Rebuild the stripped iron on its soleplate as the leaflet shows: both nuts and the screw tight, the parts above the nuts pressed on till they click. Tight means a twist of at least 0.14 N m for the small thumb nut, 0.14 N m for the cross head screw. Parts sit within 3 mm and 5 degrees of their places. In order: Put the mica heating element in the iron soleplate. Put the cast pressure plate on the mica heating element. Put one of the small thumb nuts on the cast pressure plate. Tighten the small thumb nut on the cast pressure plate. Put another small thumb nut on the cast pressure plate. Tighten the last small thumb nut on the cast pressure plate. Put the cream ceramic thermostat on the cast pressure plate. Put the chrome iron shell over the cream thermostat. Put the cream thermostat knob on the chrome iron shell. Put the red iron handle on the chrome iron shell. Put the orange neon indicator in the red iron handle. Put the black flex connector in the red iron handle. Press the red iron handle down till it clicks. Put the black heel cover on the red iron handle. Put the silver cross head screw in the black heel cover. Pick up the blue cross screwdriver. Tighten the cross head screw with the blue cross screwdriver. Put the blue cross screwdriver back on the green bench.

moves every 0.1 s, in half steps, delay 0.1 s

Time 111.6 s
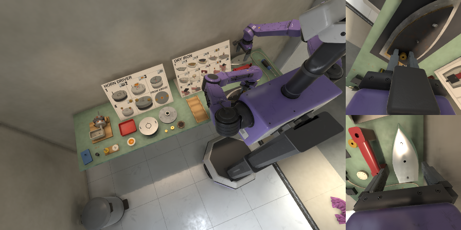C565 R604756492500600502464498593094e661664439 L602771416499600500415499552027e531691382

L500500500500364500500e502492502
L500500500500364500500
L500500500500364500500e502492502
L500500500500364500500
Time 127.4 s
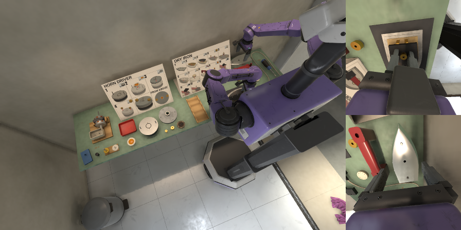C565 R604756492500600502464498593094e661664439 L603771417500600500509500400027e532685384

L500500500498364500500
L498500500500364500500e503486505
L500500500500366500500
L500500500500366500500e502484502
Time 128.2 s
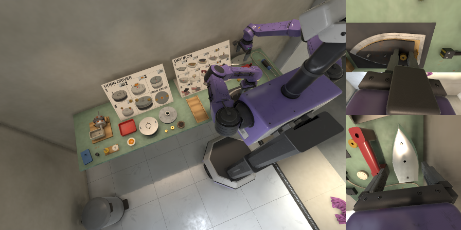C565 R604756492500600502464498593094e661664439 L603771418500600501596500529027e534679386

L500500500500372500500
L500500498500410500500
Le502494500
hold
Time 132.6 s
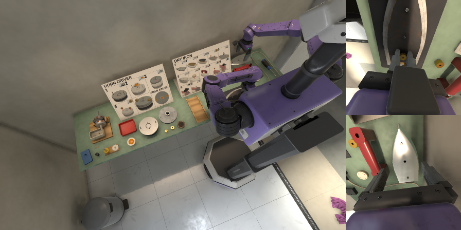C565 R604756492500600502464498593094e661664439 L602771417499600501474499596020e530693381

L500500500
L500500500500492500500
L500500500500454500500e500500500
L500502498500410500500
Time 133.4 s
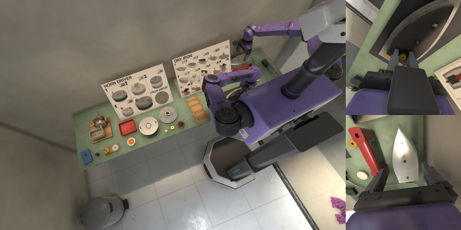C565 R604756492500600502464498593094e661664439 L602771417499600500420499561027e531692382

L500500500500364500500
L500500498500364500500e502494502
L500500500500364500500
L500500500500364500500e503490505
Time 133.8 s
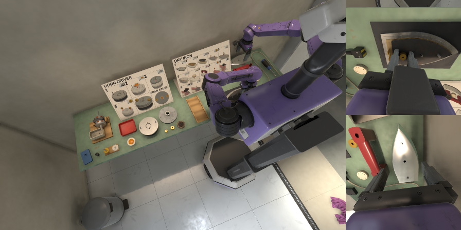C565 R604756492500600502464498593094e661664439 L602771416500600499404499471027e531690382

L500500500500364500500e503490505
L500500500500364500500
L500498500500364500500e503488505
L500498500500364500500
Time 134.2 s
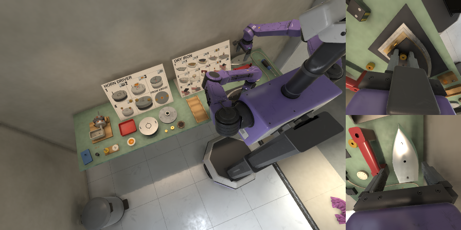C565 R604756492500600502464498593094e661664439 L603771416500600499448500414027e531688383

L500500498500364500500e503490505
L500500500500364500500
L500500500500364500500e502488502
L500498500500364500500
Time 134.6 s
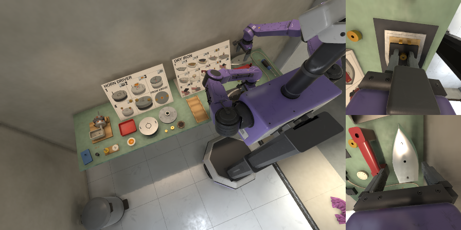C565 R604756492500600502464498593094e661664439 L603771417500600500529500404027e532685384

L500500500500366500500e504486503
L500500500500364498500
L500500500500364498500e503486505
L498500500500364500500
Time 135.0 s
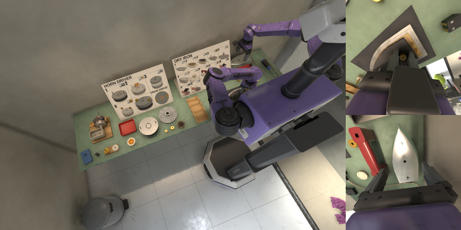C565 R604756492500600502464498593094e661664439 L603771417501600501594500467027e533682385

L500500498498364500500e508484503
L500498500500364500500
L500498500500364498500e509482505
L500500500500372500500
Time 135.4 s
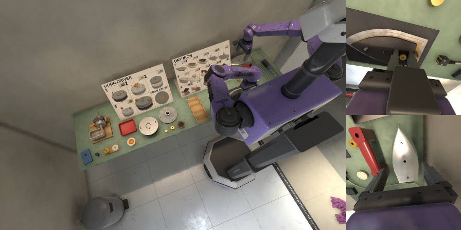C565 R604756492500600502464498593094e661664439 L603771418500600501588500548027e535679386

L500500498500412498500e504490503
L500498500500456500500
hold
L500500500500498500500
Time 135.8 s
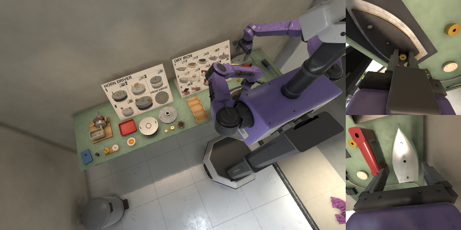C565 R604756492500600502464498593094e661664439 L602771418500600501554499584027e536676387

hold
hold
L500500500500500500493
hold
L498500500500500500493
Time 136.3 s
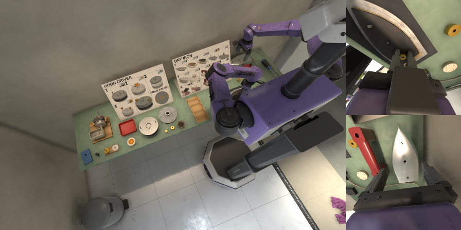C565 R604756492500600502464498593094e661664439 L602771418500600501553499585020e536676386

hold
L500500500500502500493
hold
L500500500500508500500
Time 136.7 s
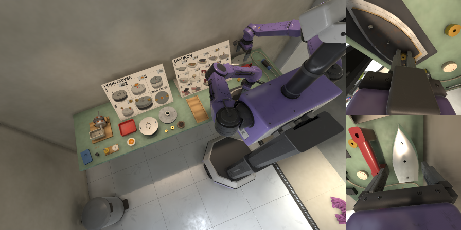C565 R604756492500600502464498593094e661664439 L602771417500600501554499584016e536676387

L500500500500546500500e492510497
L500500500500590500500
L500500500500622500500e487522494
L500500500500632500500
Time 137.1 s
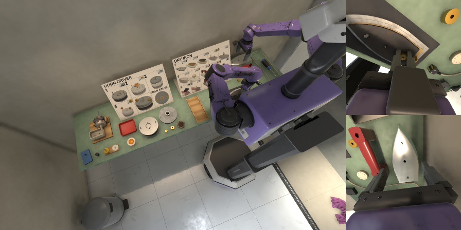C565 R604756492500600502464498593094e661664439 L602771418501600501579499562016e535677386

L500500500500634500500e491524495
L500500500500634500500
L500500500500634500500e491522495
L498500500500634500500
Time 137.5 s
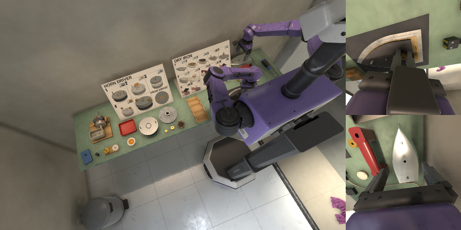C565 R604756492500600502464498593094e661664439 L603771417501600500600499494016e534681385

L498500500500636500500e495522495
L498500500502636500500
L498500500502636500500e491520493
L498500500502634500500
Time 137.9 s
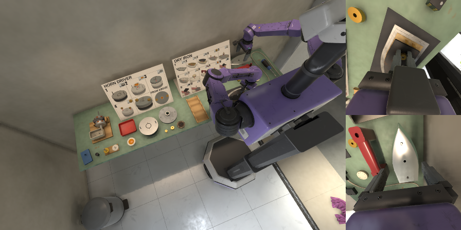C565 R605756492500600502464498593094e661664439 L603771417501600500555499416016e532684384

L498500500500634500500e495520493
L498500500500634500500
L498500500502634500500e497516495
L498500500502636500500e497514495
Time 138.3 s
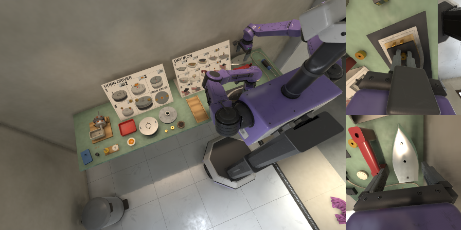C565 R604756492500600502464498593094e661664439 L603771416501600499475499403016e532687383

L498500500502636500500
L498500500500636500500e499512496
L498500500500634500500e499512496
L498500500502634500500e497514495
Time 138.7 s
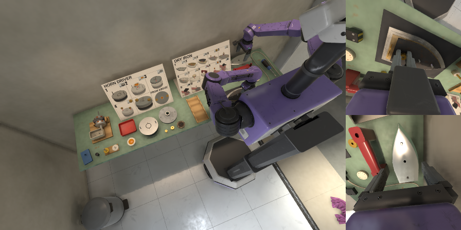C565 R604756492500600502464498593094e661664439 L603771416500600499412499453016e531689383

L498500500502636500500e499512496
L498500500502630500500
L498500500500590500500
L498500500500546500500
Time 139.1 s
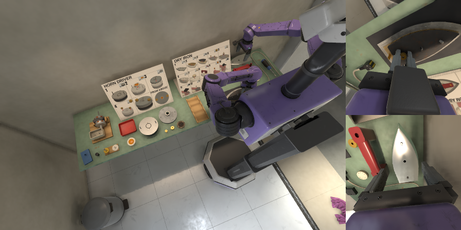C565 R604756492500600502464498593094e661664439 L602771416499600500405499531017e531691382

hold
hold
hold
L498500500500548500500e499510496
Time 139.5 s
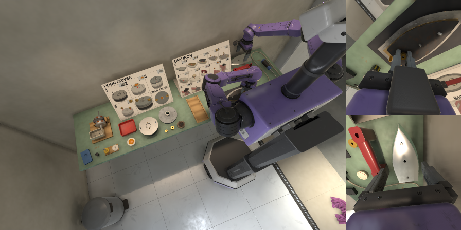C565 R605756492500600502464498593094e661664439 L602771416500600500409499542017e531691382

L498500500500588502500
L498500500500584500500
L498500500500544500500
L500500500500514500500
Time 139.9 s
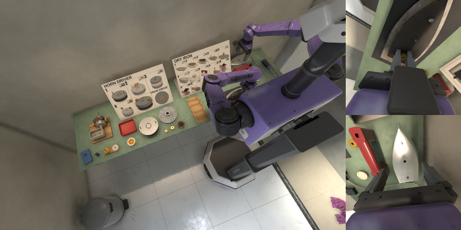C565 R604756492500600502464498593094e661664439 L602771417500600500432499574016e531692382

Le500506498
hold
hold
hold
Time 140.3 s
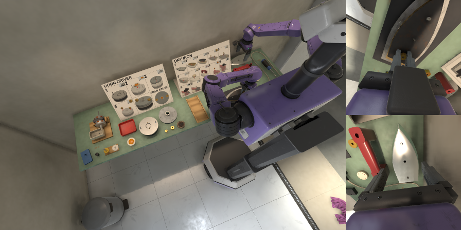C565 R604756492500600502464498593094e661664439 L602771417499600500434499575016e531692381

L500500500500550500500
L500500500500590500500e498506498
L500500500500586500500
L498500500500546500500
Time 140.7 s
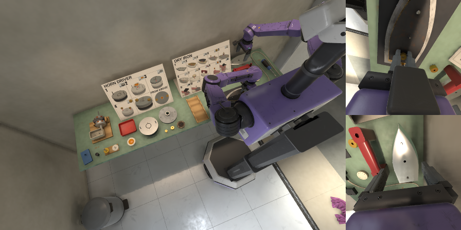C565 R604756492500600502464498593094e661664439 L602771417499600501462499592017e531692381

hold
hold
hold
L498500500500500500514
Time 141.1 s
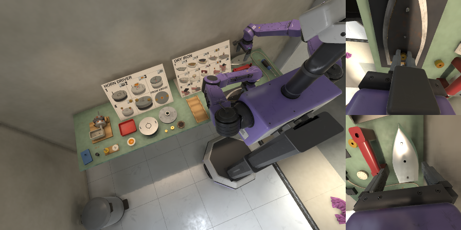C565 R604756492500600502464498593094e661664439 L602771417500600501473499596016e530693381

L500500500500500500511
hold
hold
L500500500500478500500
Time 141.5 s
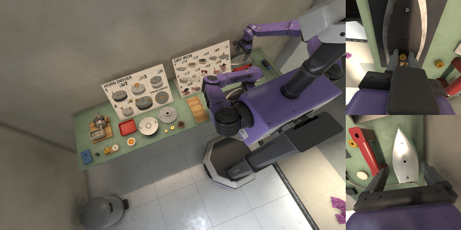C565 R604756492500600502464498593094e661664439 L602771417500600501473499596027e530693381

L500500500500436500500e500498500
L498500500500398500500
L498500498500380500500e500494502
L498500500500376500500
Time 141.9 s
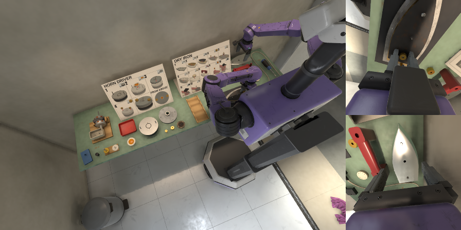C565 R604756492500600502464498593094e661664439 L602771417499600500437499578027e531693381

L500500500500376500500e500494502
L500500500500376500500
L502500498500376500500e502496502
L500500498500376500500
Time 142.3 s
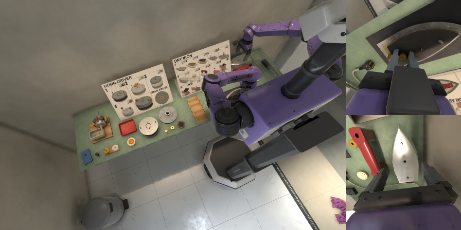C565 R604756492500600502464498593094e661664439 L602771416499600500402499522027e531691382

L500498500500376500500e502494502
L500500500500398500500
L500500500500438500500
hold
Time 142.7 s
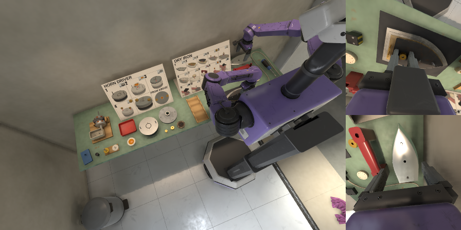C565 R604756492500600502464498593094e661664439 L602771416500600500413500451027e531690383

hold
hold
L500498498500502500493
hold
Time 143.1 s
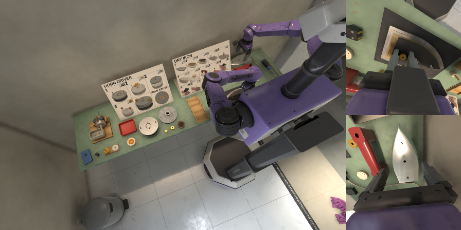C565 R604756492500600502464498593094e661664439 L602771416500600500419499441023e531689383

L500500500500500500493
hold
L500500500500500500493
hold
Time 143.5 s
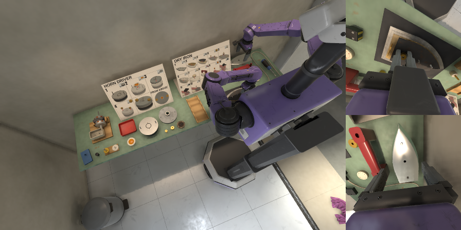C565 R604756492500600502464498593094e661664439 L603771416500600500419499442017e531689383

L500500500500506500493
L500500500500538500500e498506498
L500500500500576500500
L500500500500604500500e497512495
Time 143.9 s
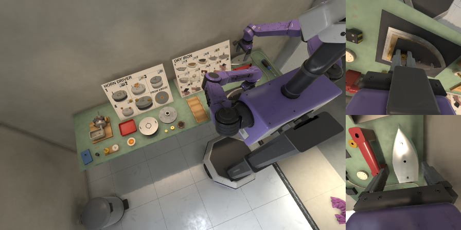C565 R604756492500600502464498593094e661664439 L602771416500600500413499452017e531689383

L500502500500614500500
L500502500500614500500e497514493
L500502500500608500500
L500502500500576500500
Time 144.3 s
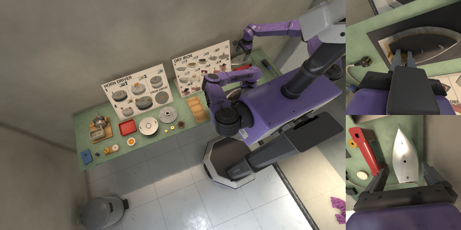C565 R604756492500600502464498593094e661664439 L602771416499600500401499517017e531691382

hold
hold
L500500500500502500500
hold
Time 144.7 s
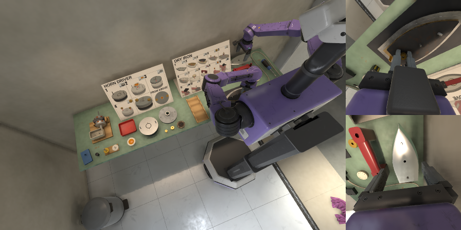C565 R604756492500600502464498593094e661664439 L602771416499600500409499541017e531691382

L500500500500508500500
L498500500500548500500e497510495
L498500500500588500500
L498500500500580500500
L500500500500544500500
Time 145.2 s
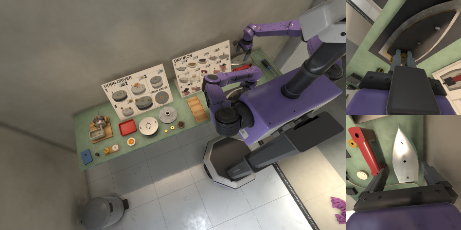C565 R604756492500600502464498593094e661664439 L602771416499600500416499555017e530692382

hold
hold
hold
L500500500500550500500e499508496
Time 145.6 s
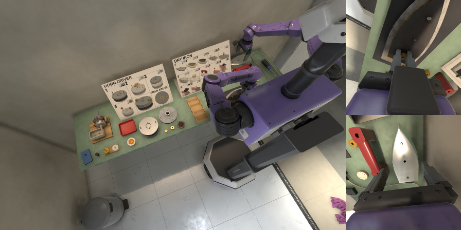C565 R604756492500600502464498593094e661664439 L602771416499600500434499575016e531692382

L500500500500590500500
L500500500500586500500
L500500500500548500500
Le498506498
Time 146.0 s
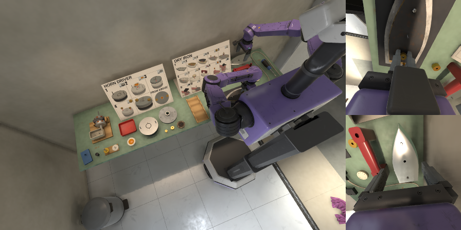C565 R604756492500600502464498593094e661664439 L602771417499600501467499594017e531693381

hold
hold
hold
L498500500500500500514
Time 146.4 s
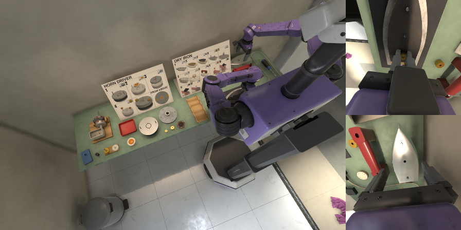C565 R604756492500600502464498593094e661664439 L602771417499600500473499596017e531693381

L498500500500500500511
L500500500
hold
hold
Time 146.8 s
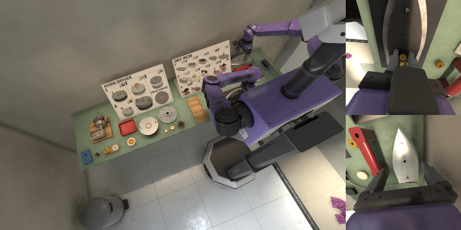C565 R604756492500600502464498593094e661664439 L602771417499600500473499596028e530693381

L500500500
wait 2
L492478497500488500500
L481460489500470500500
L451460476500436500500e437472500
L421478462500406500500e411476488
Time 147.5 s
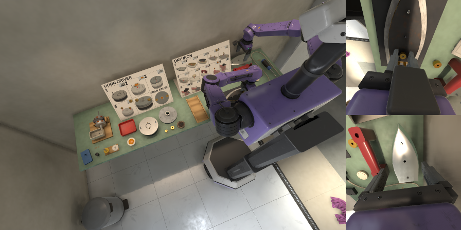C565 R604756492500600502464498593094e661664439 L601769417499600500470499595028e528691382

L398492452500384500500e392478477
L391498447500376500500e389476469
L389498445498374500500e393474461
L389498445498374500500e396472454
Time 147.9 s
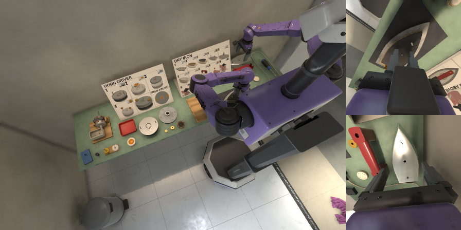C565 R604756492500600502464498593094e661664439 L585765408500600501417499556028e511687378

L389498445498374500500e401472446
L389498445498374500500e405476437
L389500445498372502500e410478429
L389500446498372502500e413480420
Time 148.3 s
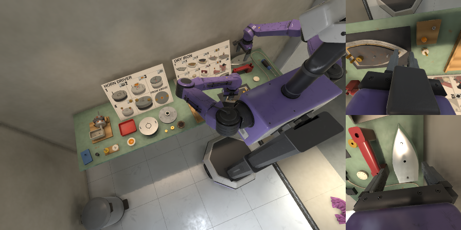C565 R604756492500600502464498593094e661664439 L566765398500600500401500483028e493682369

L389500446498374502500e417480410
L389498446498374500500e424480401
L389498446498374500500e428480390
L387498444498374500500e437480381
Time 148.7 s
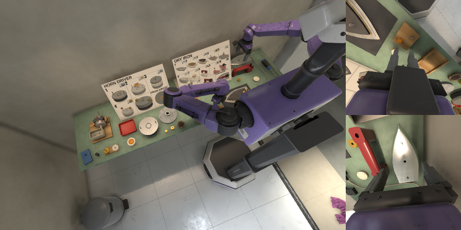C565 R604756492500600502464498593094e661664439 L550764390500600500434500425028e478679353

L387500444498374502500e446480376
L387500444498374502500e459482372
L389500446498374502500e469482370
L391500447500374500500
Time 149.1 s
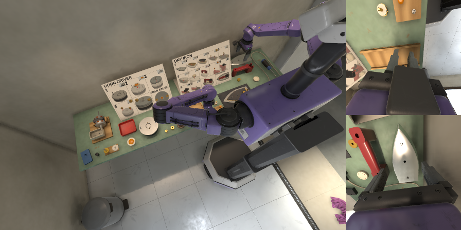C565 R604756492500600502464498593094e661664439 L531764381501600500506500400028e468675331

L391500445500376500500
L391500445498376500500
L389498446498376500500
L389498446498376502500
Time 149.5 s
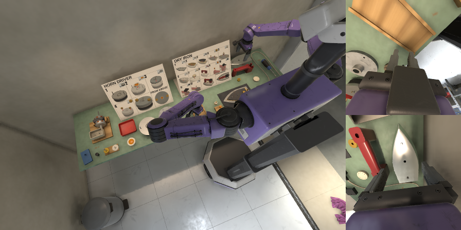C565 R604756492500600502464498593094e661664439 L509764370501600501580499440028e466671307

L389496446498376502500
L389496446498376502500
L391498447500374500500
L391498447500376500500
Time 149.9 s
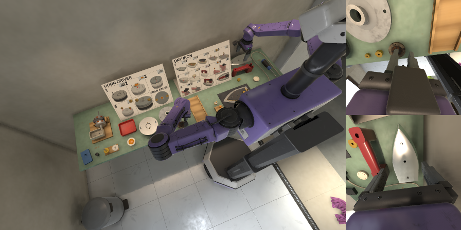C565 R604756492500600502464498593094e661664439 L491763362501600500600499504028e470669289

L393498447500378500500e525488443
L398498450500384500500
L415504459498398500500
L434510470498416500500
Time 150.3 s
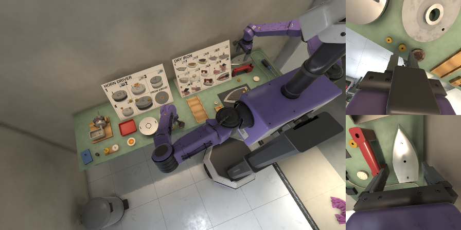C565 R604756492500600502464498593094e661664439 L469763351501600501563499578028e475667278

L460516482500448502500
R500500500 L481522491500476502500
hold
hold
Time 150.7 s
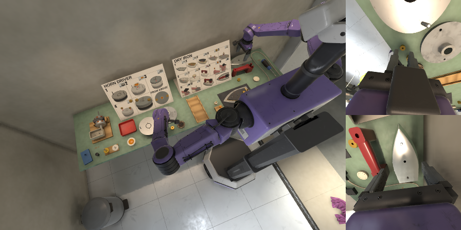C565 R604756492500600502464498593094e661664439 L460765347500600501528499596028e476667277

hold
L500500500
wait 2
L500518500500500500505
L500536500
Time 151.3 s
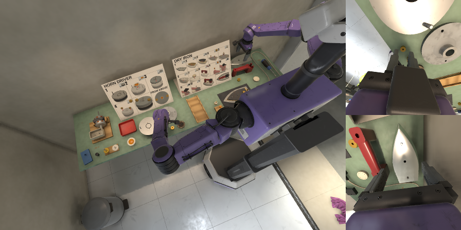C565 R604756492500600502464498593094e661664439 L460766347500600501528499596028e476667278

L500546500
L500542500
L498532500
L500524500
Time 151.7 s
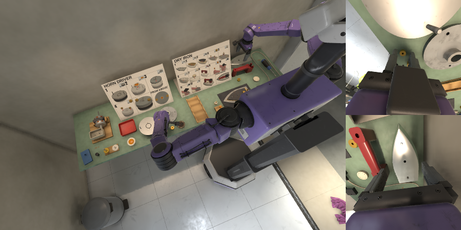C565 R604756492500600502464498593094e661664439 L460773347500600501528499596033e474668282

L500512500
hold
hold
L500500500
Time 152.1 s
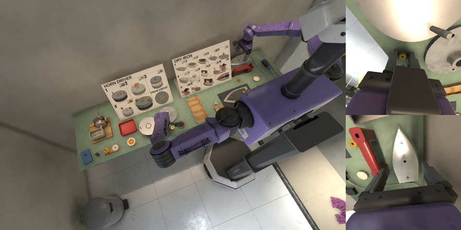C565 R604756492500600502464498593094e661664439 L460776347500600501528499596033e473668284

hold
hold
L500500500500500500467
hold
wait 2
